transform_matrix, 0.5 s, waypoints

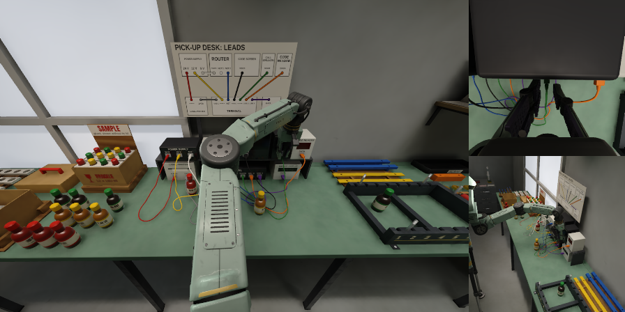R 862 -225 193, 21 0 -98, 2 -100 1, 23. Base. Head 0 33. Camera 246 0 579, 84 0 -54, 0 -100 0
matrix: 0.977 0.025 0.213 0.862 0.026 -1.000 -0.002 -0.225 0.213 0.007 -0.977 0.193; gripper: 0.023
base: 0.000 0.000 0.000
head: 0.001 0.575

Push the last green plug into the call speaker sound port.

matrix: 0.986 0.016 0.167 0.762 0.016 -1.000 0.001 -0.228 0.167 0.002 -0.986 0.238; gripper: 0.060
